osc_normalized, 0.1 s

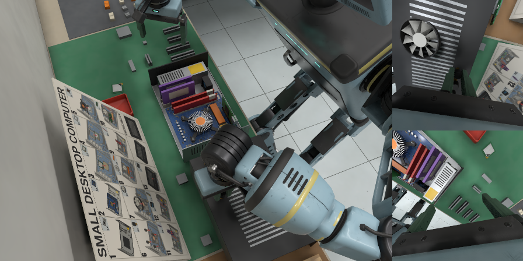R 401 -278 957, 0 0 -100, 70 -71 0, 110. L 495 184 908, 0 0 -100, 99 -14 0, 17. Base. Camera 668 400 1641, -24 -45 -86, -87 50 -2

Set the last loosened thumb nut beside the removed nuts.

[0.000, 0.000, 0.000, 0.000, 0.000, 0.000, -1.00, 0.000, 0.000, 0.000, 0.000, 0.000, 0.000, 0.77, 0.000, 0.000, 0.000]
